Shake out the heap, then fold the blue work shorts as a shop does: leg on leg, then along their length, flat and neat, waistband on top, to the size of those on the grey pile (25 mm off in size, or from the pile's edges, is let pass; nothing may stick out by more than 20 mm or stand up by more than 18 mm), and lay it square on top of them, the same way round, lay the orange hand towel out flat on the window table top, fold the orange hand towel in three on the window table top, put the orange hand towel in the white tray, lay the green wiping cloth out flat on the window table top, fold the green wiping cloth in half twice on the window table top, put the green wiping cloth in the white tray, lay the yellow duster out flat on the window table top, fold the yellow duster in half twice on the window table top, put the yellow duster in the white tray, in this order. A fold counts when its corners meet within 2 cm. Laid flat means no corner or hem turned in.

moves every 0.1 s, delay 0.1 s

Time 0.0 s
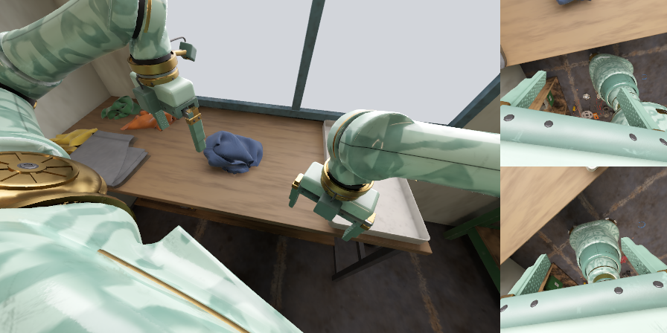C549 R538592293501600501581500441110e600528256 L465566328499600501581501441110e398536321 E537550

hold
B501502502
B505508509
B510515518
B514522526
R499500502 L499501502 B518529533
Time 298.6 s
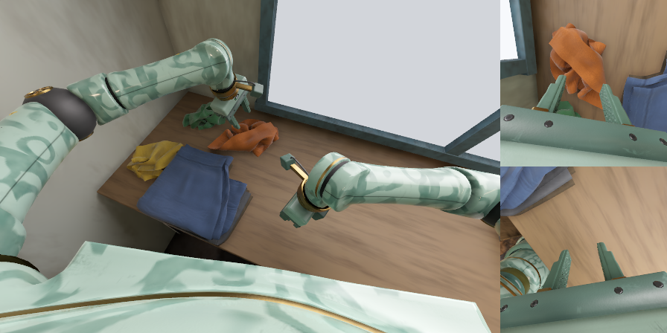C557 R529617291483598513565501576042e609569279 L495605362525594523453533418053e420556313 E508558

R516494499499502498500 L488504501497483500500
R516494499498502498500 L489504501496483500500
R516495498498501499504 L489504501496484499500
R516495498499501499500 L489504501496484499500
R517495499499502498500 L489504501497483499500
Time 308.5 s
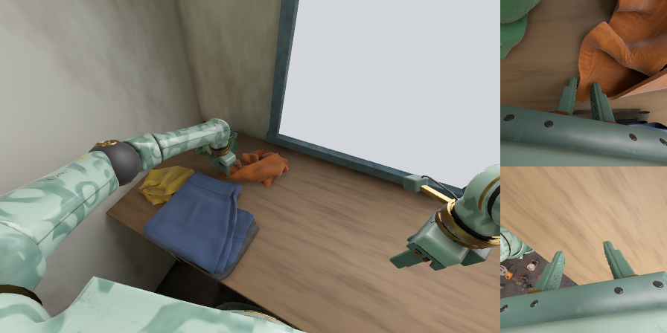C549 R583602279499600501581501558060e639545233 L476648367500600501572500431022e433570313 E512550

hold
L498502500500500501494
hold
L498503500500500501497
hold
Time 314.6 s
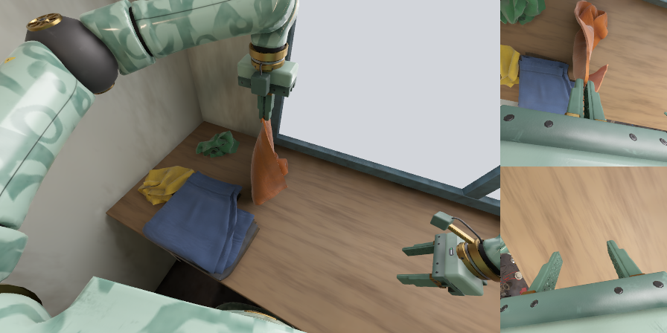C549 R597625278467593514562510578070e640542212 L511567349502600508591502458004e442523321 E512550

L499499499
hold
hold
hold
hold
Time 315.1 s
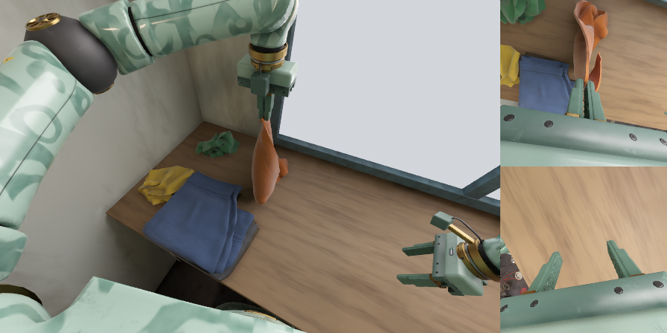C549 R597625278467593514562510578070e640541212 L511567348502600508591502458004e442523321 E512550

hold
hold
hold
R500498500 L499498500
R500494500e500496499 L498495501e498492498
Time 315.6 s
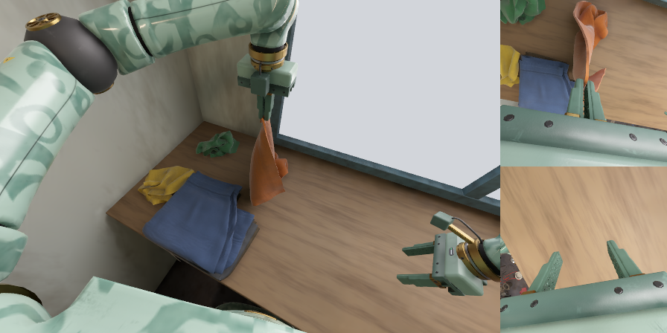C549 R597625278467593514562510578070e640541212 L511567348502600508591502458004e442523321 E512550

R500489500e500491498 L498491501e498485497
R500485500501500500500e499487498 L499486500e499481495
R500482499e499485498 L500482499e500478495
R500479499e499484497 L500477499e501475494
R500479500e499485497 L499478499e501477495
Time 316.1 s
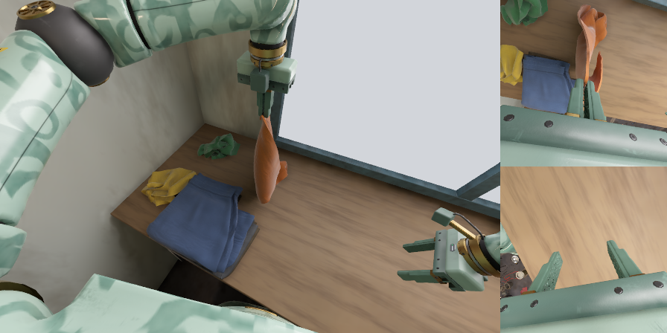C549 R597623280467593515562509578070e640542212 L511566351502600508591502458004e442521321 E512550

R499482500e499486498 L499482499e500481496
R499483500e499486499 L500483500e501482496
R500482500e499485499 L500481500e501481496
R500482499e499484498 L500481499e500481496
R500481499e499483498 L500481499501500500500e500480496
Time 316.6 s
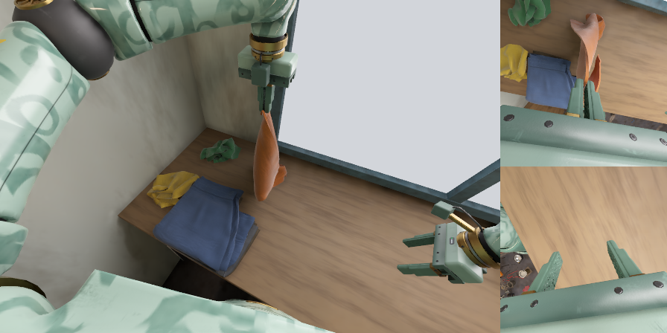C549 R598622283467593515562509578070e640543214 L512565353502600508591502458004e444519321 E512550

R500479499e499481499 L500480500e501478496
R500476500e499480499 L500476500e501476496
R499476500e499480499 L500476500e501476496
R499477499e499480499 L499477499e501476496
R500479499e499481499 L499479499e501478497
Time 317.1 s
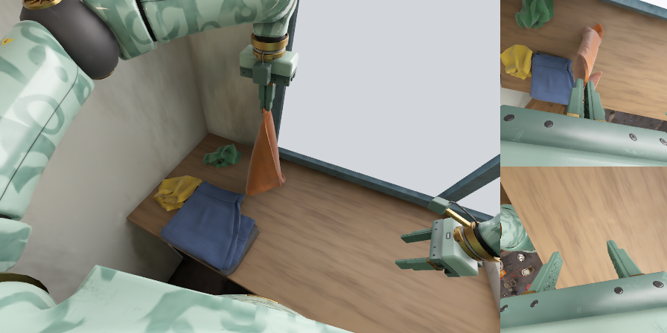C549 R598623286467593515562509578070e640545216 L512566356502600509591502458004e445519322 E512550

R500478500e499481499 L500478500e501478497
R500477500e499480499 L500477500e502477497
R500477500e499479499 L500477500e501477497
R500477500e499479500 L500477499e501477497
R499478500e499480500 L500477500e501477497
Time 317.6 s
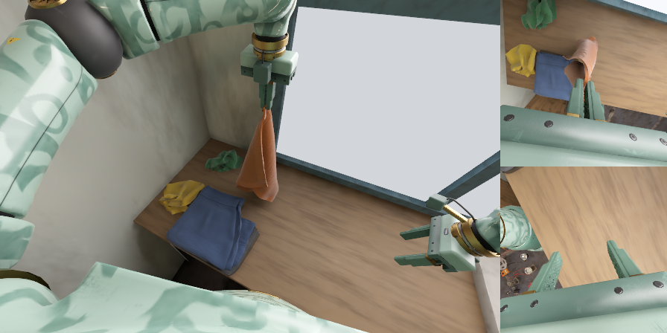C549 R599623288467593515562509578070e640547217 L513566358502600509591502458004e446519322 E512550

R499478499e499480499 L500478500e501478498
R500477499e499479499 L500477500e501478498
R500477499e500479500 L500476499e501477498
R500480500e500482500 L499480499e500480499
R500481500e499482500 L499481500e500481499
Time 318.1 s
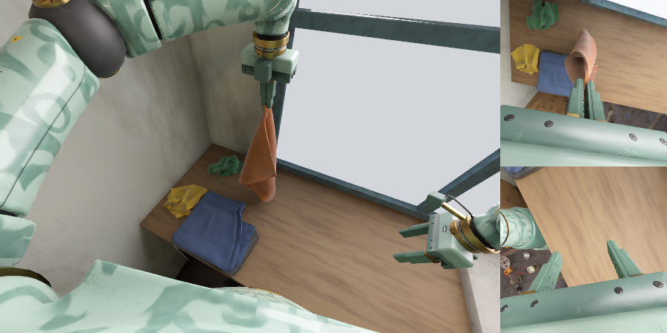C549 R599623289467593515562509578070e640547218 L513566360502600509591502458004e447519322 E512550

R500479500e499481500 L500479500e501479499
R500477500e500479500 L500477500e501477498
R500480499e500482500 L500480500e501480499
R500482499e499484500 L499482499e500482499
R499485499e499485500 L499485499e500484500
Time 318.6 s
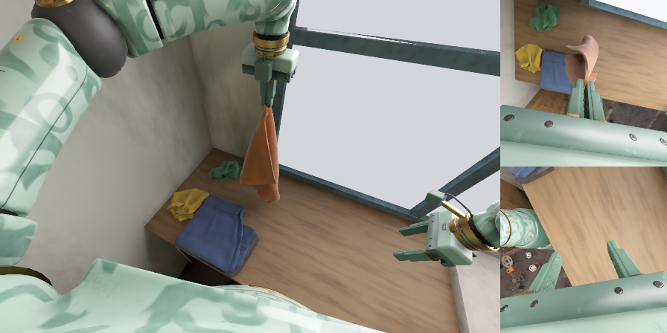C549 R599623290467593515562509578070e640548219 L513566361502600509591502458004e448519322 E512550

R499488500e499487501 L499488500e500486500
R500493500e499492501 L500492500e500491500
R500497500
hold
hold
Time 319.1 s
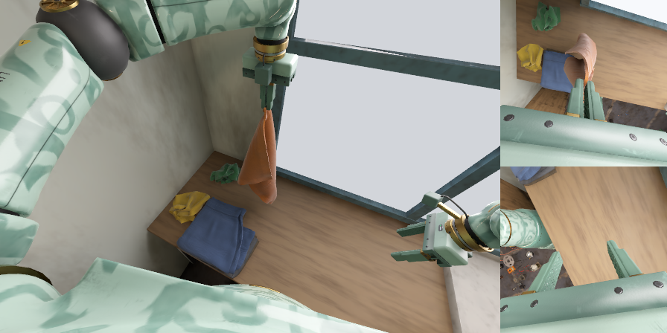C549 R599625291467593515562509578070e640548219 L513568361502600509591502458004e448519322 E512550

hold
hold
hold
hold
hold
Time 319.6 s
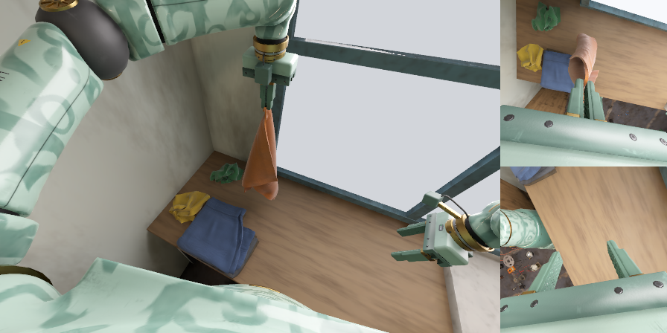C549 R599625291467593515562509578070e640548219 L513568361502600509591502458004e448519322 E512550

hold
B500499500
B499496498
B497491495
B495486492
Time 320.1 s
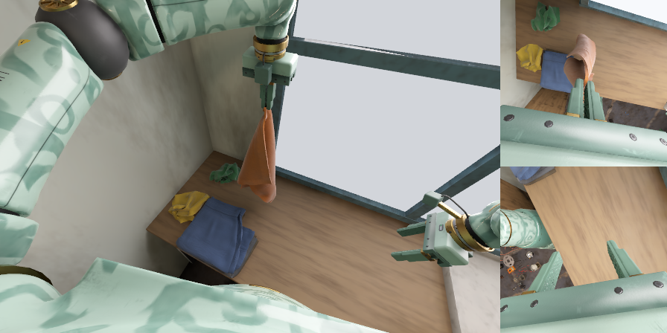C549 R600624290467593515562509578070e640548219 L513568361502600509591502458004e448519322 E512550

R502500498500500500500 B493481490
B491476487
B489471485
B488468483
B487465481
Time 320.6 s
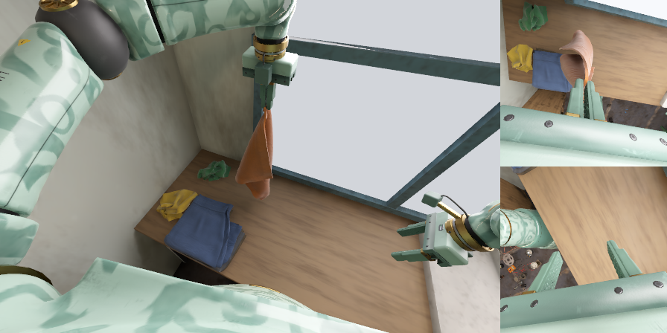C549 R599625290468593515562509578070e639548221 L513568361502600509591502458004e446519323 E512550

B487462480
B486461479
L500499500499500500500 B485460479
L499499499 B485460479
B486461479
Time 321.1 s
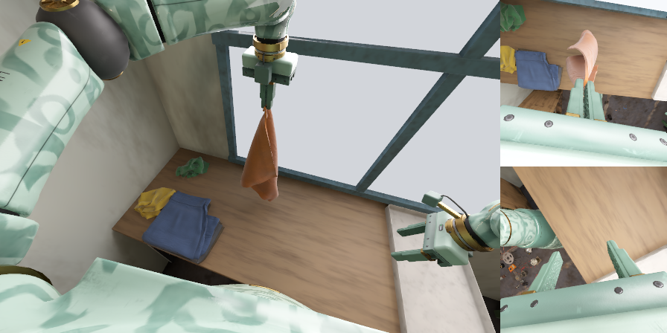C549 R599625290467593515562509578070e638548221 L513568361502600508591502458004e445519323 E512550

B486463480
B487465481
B489468483
B490471485
B491475487
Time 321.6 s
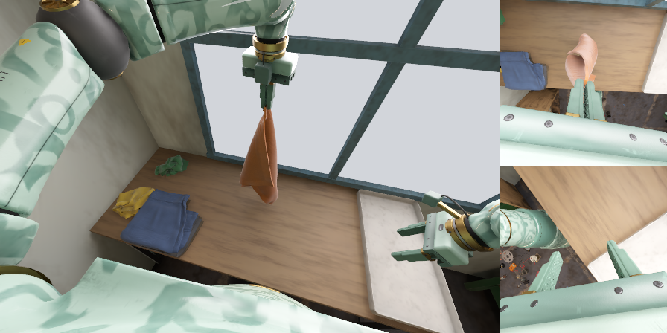C549 R599625291467593515562509578070e638548221 L513568361501600508591502458004e446519323 E512550

B493480489
B495486492
B496491495
hold
R498499500
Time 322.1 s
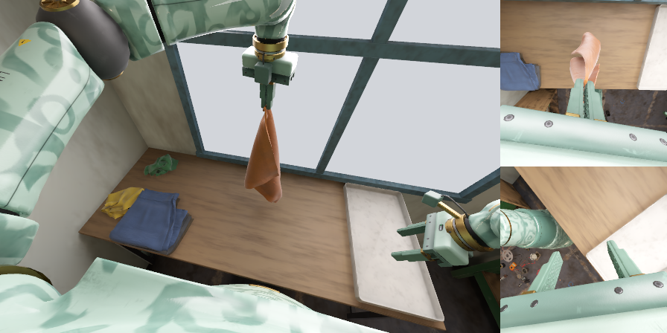C549 R599625291467593515562509578070e639548220 L513568361501600508591502458004e447519323 E512550

hold
hold
hold
hold
hold
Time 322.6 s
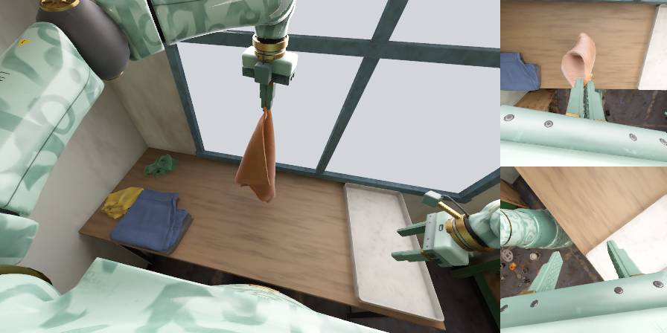C549 R599625290467593515562509578070e640548219 L513568361502600508591502458004e448519322 E512550

hold
hold
hold
hold
hold
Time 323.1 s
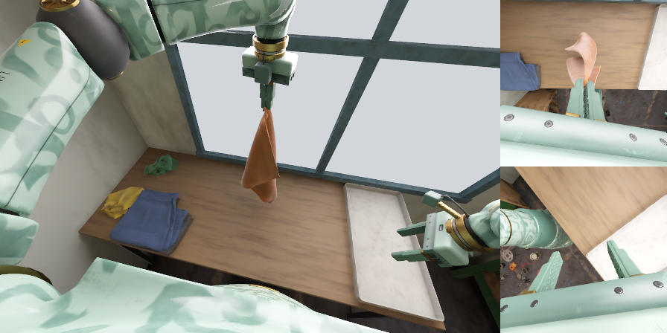C549 R599625290467593515562509578070e640548219 L513568361502600508591502458004e448519322 E512550

E499500
E489500
E472500
E461500
E466500
